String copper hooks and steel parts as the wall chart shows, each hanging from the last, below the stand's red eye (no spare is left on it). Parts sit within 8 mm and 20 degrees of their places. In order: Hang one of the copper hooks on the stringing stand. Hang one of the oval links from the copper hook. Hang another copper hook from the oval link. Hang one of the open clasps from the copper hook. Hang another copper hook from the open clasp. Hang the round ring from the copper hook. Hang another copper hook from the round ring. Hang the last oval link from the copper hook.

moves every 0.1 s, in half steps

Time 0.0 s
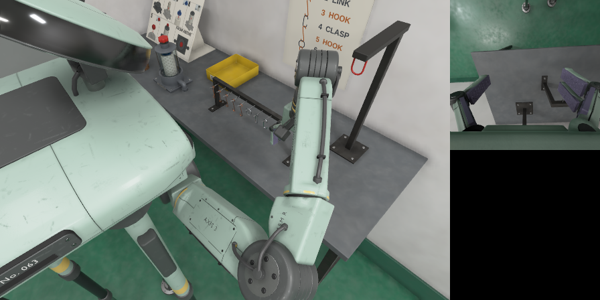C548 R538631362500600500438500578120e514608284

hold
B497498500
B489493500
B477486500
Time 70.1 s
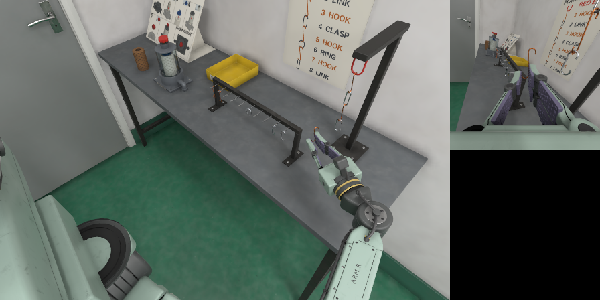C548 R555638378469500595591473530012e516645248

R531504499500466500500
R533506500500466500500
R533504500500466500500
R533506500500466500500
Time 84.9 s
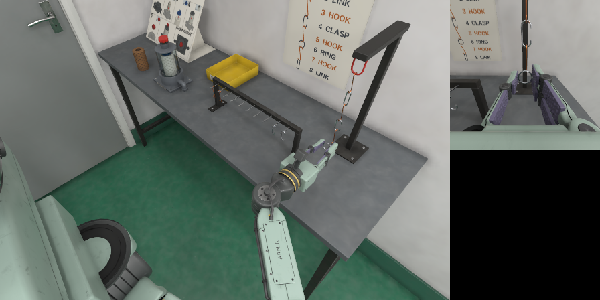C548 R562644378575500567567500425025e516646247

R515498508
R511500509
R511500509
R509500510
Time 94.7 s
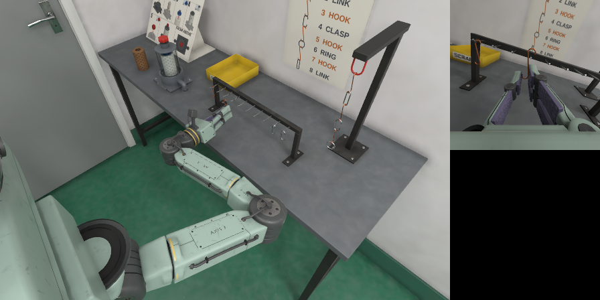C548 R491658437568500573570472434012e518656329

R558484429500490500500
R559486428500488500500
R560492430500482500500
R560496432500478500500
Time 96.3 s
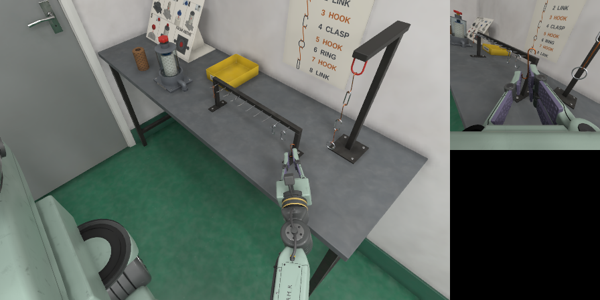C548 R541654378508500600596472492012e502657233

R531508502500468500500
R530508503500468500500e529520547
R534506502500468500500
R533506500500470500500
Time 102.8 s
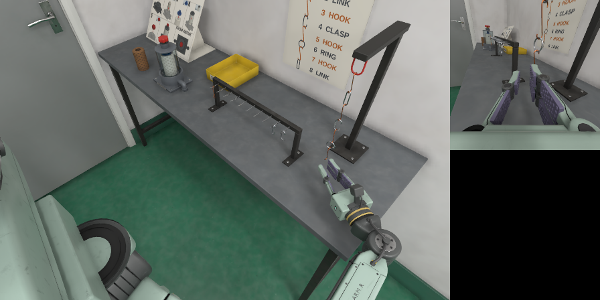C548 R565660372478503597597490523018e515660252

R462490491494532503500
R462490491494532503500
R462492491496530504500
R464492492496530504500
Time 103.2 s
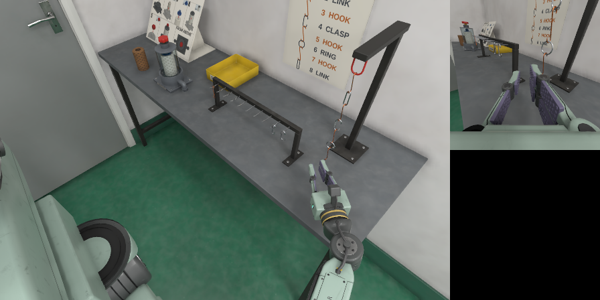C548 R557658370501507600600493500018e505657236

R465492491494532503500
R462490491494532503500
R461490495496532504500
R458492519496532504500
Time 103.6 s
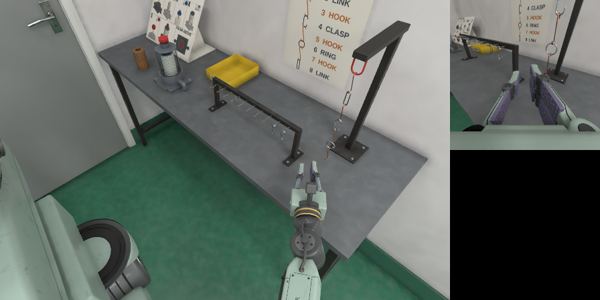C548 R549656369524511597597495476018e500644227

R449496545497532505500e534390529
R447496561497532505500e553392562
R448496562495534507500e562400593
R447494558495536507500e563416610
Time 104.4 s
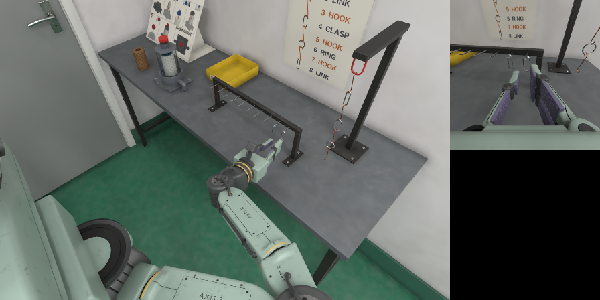C548 R527654393564519575576500435018e522613266

R481500539497518503500
R491500532499514501500
R493500534500512500500
R491500532499510501500
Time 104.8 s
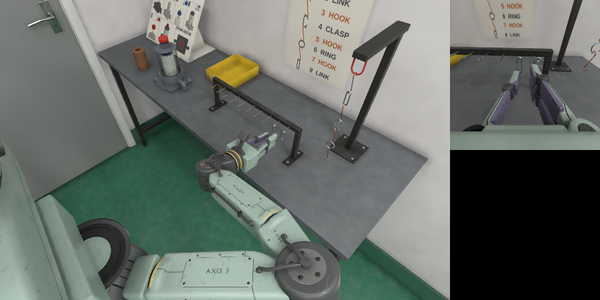C548 R525655400571520568569500428018e526615283

R491500529499510501500
R495500518
hold
hold
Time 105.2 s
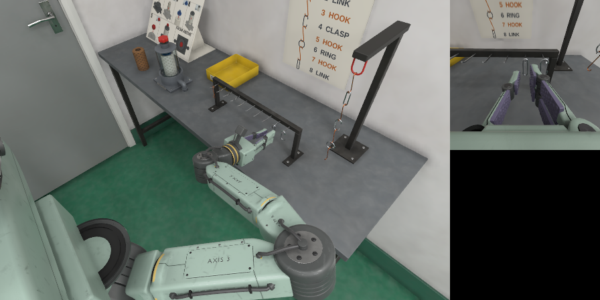C548 R524655403573521565567500426018e527616291

hold
R505500506
R514500512
R518500514
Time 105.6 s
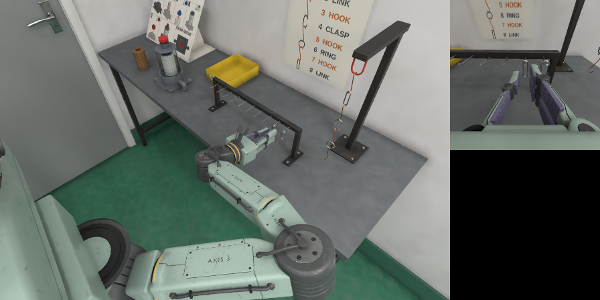C548 R526655405573521565567500426018e527616291

R516502512
R515502514
R515500514
R508500509
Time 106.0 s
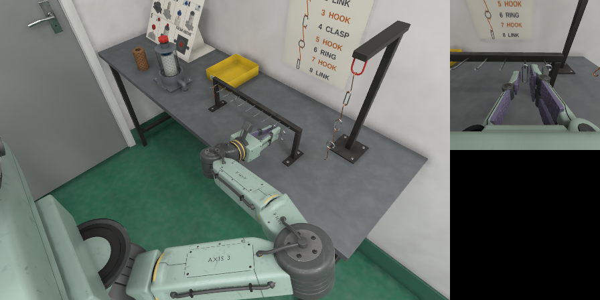C548 R529655407573521565567500426018e527616292

hold
R500500500
R501500499500502500500
hold
hold
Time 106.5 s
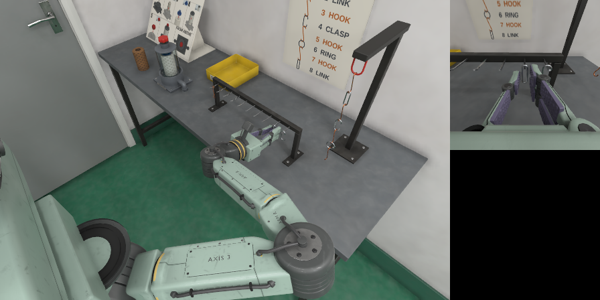C548 R529655407573521565566500425018e527616292

R500500500500500500491
hold
hold
hold
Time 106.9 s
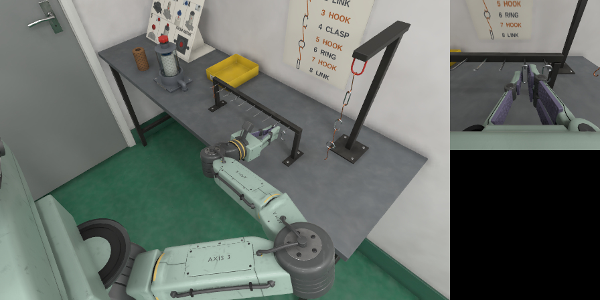C548 R529655407573521565566500425012e527616292

hold
hold
R500500500500500500497
hold
hold
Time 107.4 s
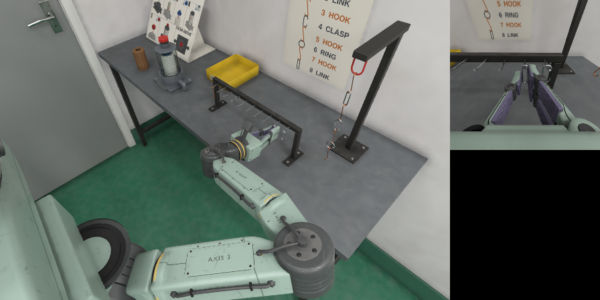C548 R529655407573521565566500425011e527616292

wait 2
R500498500
R500494500
R500492500
R499494499e499488496
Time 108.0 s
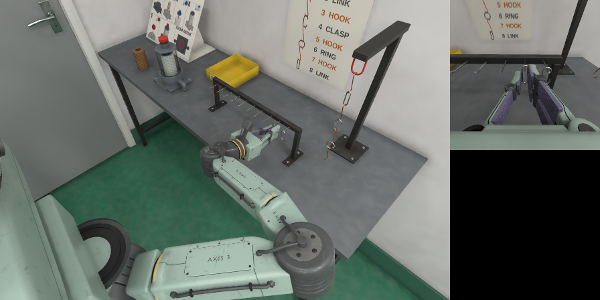C548 R529654407573521565566500425011e527616292

R493496493
R488498487
R484498485
R482500486
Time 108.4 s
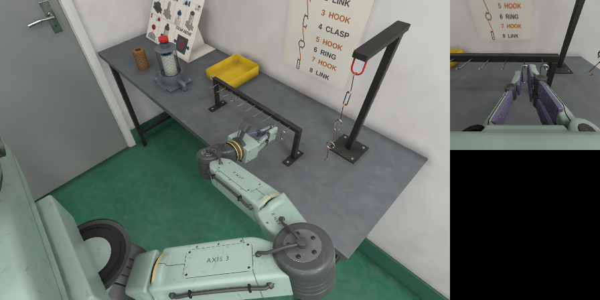C548 R526653405573521565566500425011e526614291

R485500486
R487500485
R485500486
R488502484
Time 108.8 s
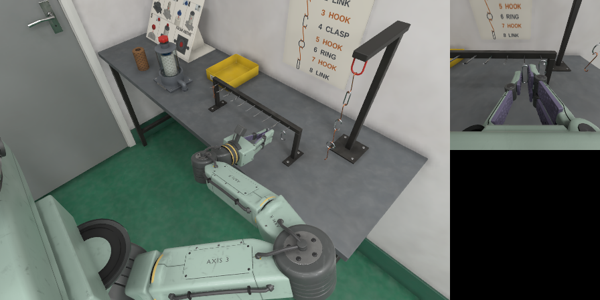C548 R523653402573521565566500425011e526614290

R513508470500498500500
R538512450
R551514440500496500500
R553516442500496500500
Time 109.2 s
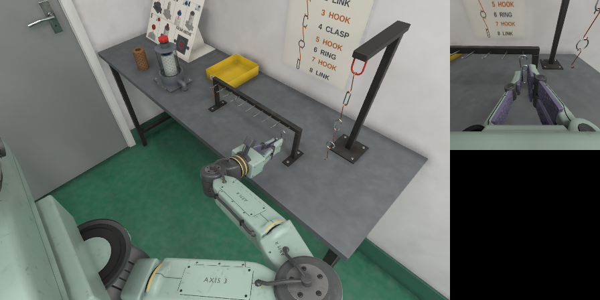C548 R531656392572521566568500427011e525614277

R554518441500496500500
R553518442500496500500
R553518442500496500500e468498413
R551518446e469500423
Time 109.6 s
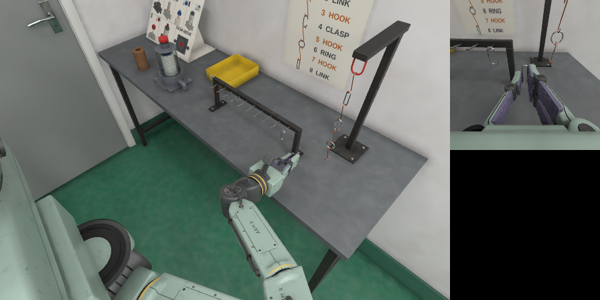C548 R542660379570521568570500428011e519614257

R547516466e480504454
R543514488500502500500e495508486
R541512501
R541510504500504500500
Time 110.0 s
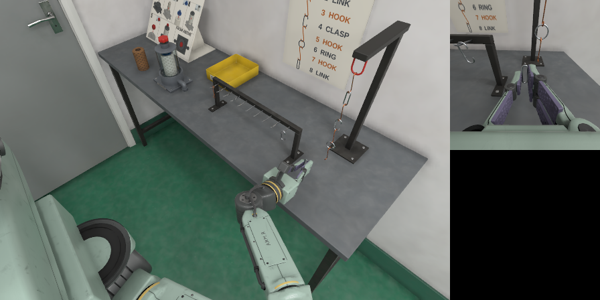C548 R551663377571521568569500428011e517616252

R540510502
R540510502500504500500
R541510501500504500500
R538508501500504500500
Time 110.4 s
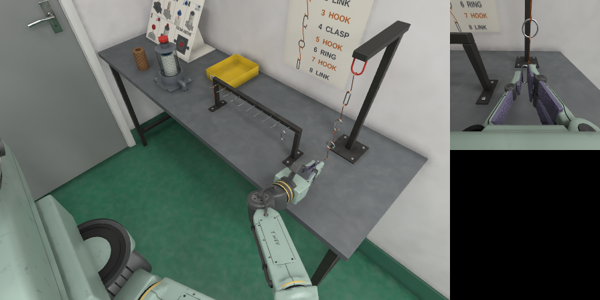C548 R558664377572521566567500426011e518618253

R524506500
hold
R500500500
hold
R501498501
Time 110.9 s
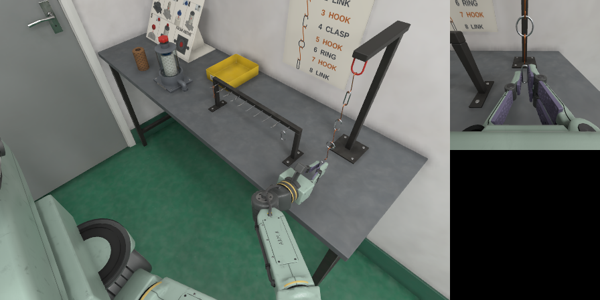C548 R562665377573521565567500425011e518619253

R507496507
R513494515
R515496516
R514498512
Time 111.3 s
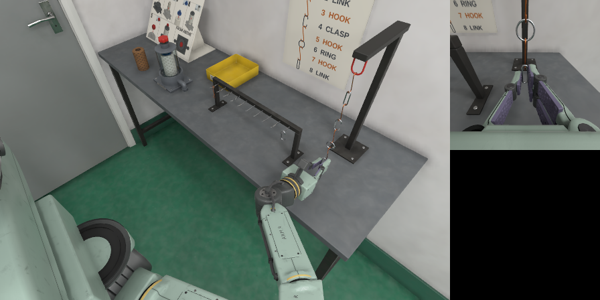C548 R564664380573521565567500425011e519618255

R509500508
R509500508
R505502506
R503506503
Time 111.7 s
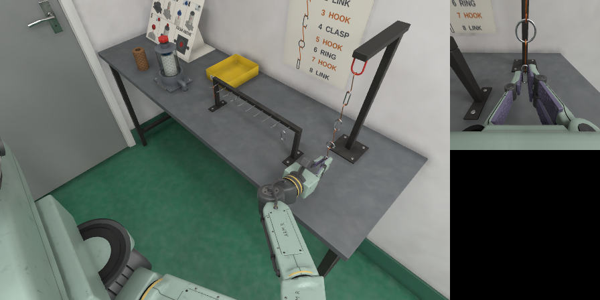C548 R566664381573521565567500425011e520618257

R500508500
R500508500
R500506500
R501506499
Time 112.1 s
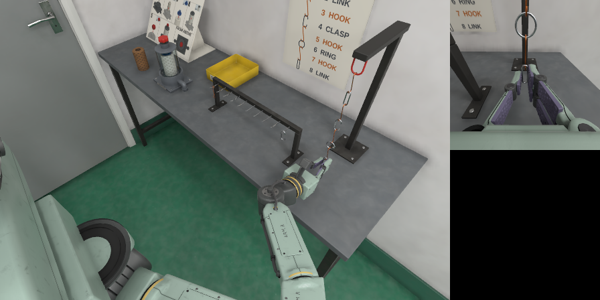C548 R566666381573521565567500425011e520620257

hold
R500502500
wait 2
R500502500
R500504500
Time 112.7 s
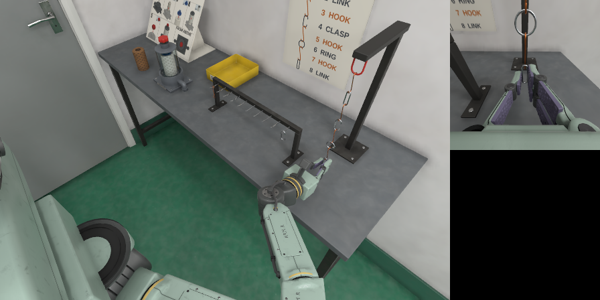C548 R566667381573521565567500425011e520620257

R500504500
R500504500
hold
hold
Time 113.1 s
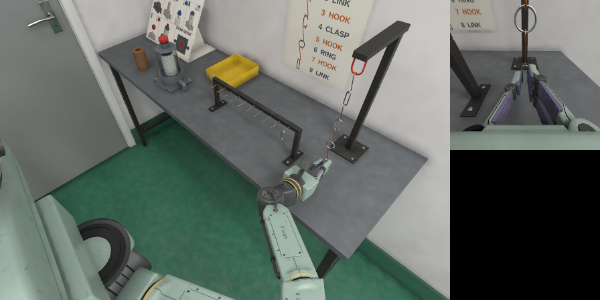C548 R566667381573521565567500425011e520621257

hold
R500500500500500500515
hold
hold
hold
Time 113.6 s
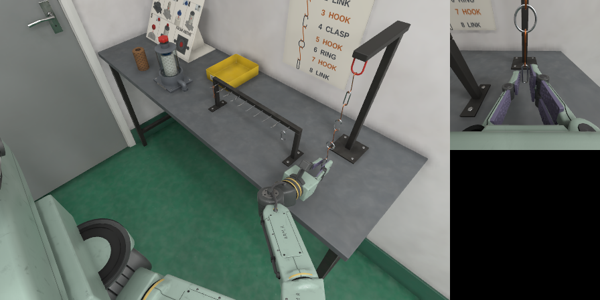C548 R566667381573521565567500425021e520621257

hold
hold
hold
hold
R496500496500500500540
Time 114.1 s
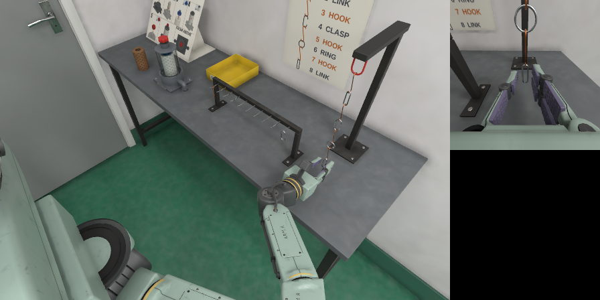C548 R566667381573521565567500425026e520621257

R491500492500500500540
R488500489500500500540
R486500488500500500540
R488500487500500500540
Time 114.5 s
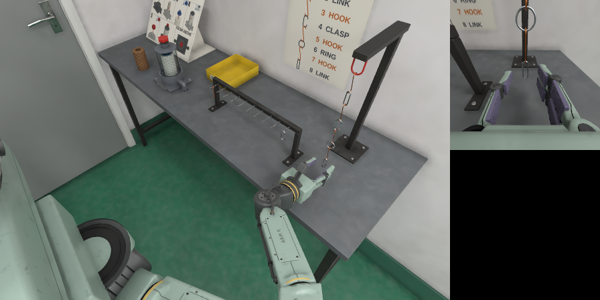C548 R563667379573521565567500425052e520621255

R488498487500500500540
R480492480500500500540
R472486472500500500540
R466482468500500500540
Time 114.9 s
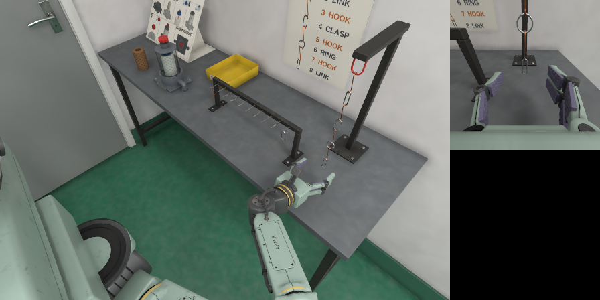C548 R559666375573521565567500425083e517619251

R469478469500498500537
R483460472503492497500
R497440470506484497500
R505428469507480496500
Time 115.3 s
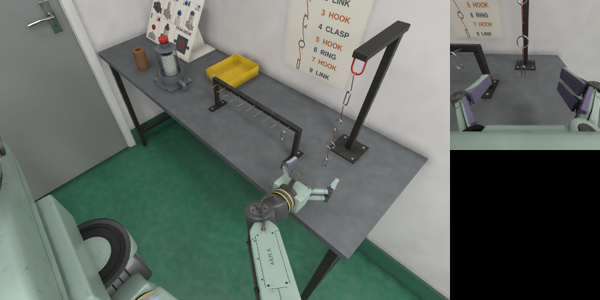C548 R555656367568518571572501430120e510614241

R503424468507480496500
R502424466507480496500
R502424466509478495500
R502424466509478495500
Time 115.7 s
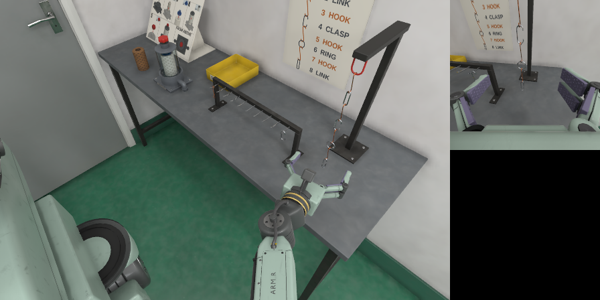C548 R555642361559513580580502440120e497609228

R502426466506480495500
R502426466506480495500
R502426469509480495500
R503426468509478495500
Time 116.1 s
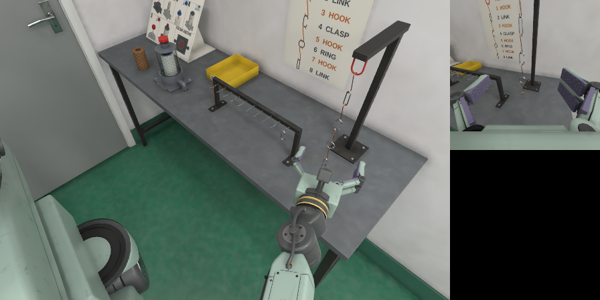C548 R556626354547507588588501453120e487612220

R503424468509478495500
R503424468509480495500
R503430470507482496500
R503454479506488497500
